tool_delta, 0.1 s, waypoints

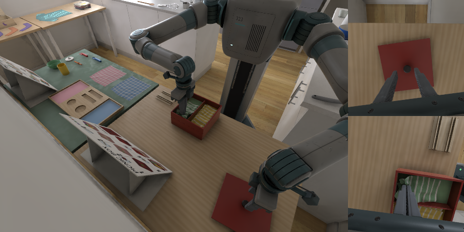R 30 623 586, 0 100 1, 60 -1 80, 2. L 255 636 170, 0 100 1, -47 1 -88, 50. Base. Camera 722, -2 75 67, 100 3 0

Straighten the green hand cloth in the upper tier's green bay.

R501503505500500500501 L499499499500500500500 B500500500
